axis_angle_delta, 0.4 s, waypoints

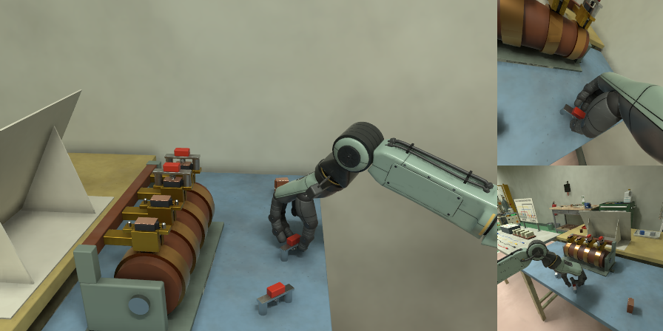R 506 -251 839, 0 0 -100, 72 -70 0, 30, tips 20 32 149, 30 81 150, 8 81 150, -13 48 79. Base. Camera 528 546 1332, 8 -92 -38, -100 -8 -1

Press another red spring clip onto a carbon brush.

position: 0.0 0.0 0.0; gripper: 2.0; thumb: 0.0 0.6 0.0; index: 0.0 -0.4 0.0; middle: 0.0 -0.6 0.0; ring: 0.0 0.0 0.0
